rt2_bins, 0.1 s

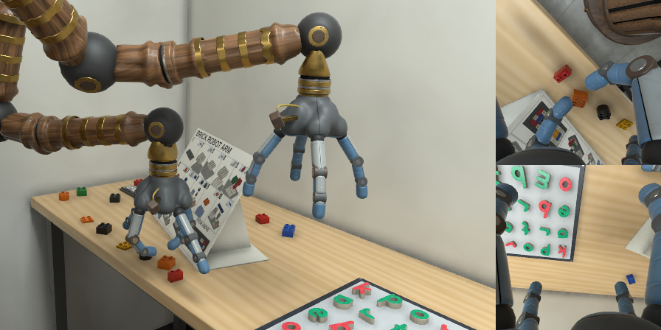R 631 26 268, 0 0 -100, 0 100 0, 195, tips 0 -110 179, 109 0 179, 0 109 179, -109 0 179. L 351 167 71, -1 0 -100, -77 -64 0, 32, tips 0 26 163, 146 0 157, 0 -26 163, -146 0 158. Base. Camera 429 -851 540, 10 96 -25, 99 -9 5

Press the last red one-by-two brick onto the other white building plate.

0 128 128 128 128 128 128 0 128 128 128 128 128 128 128 128 128 128 128 128 128 127 128 128 128 128 213 128 128 128 128 128 128 128 128 128 128 128 128 128 128 128
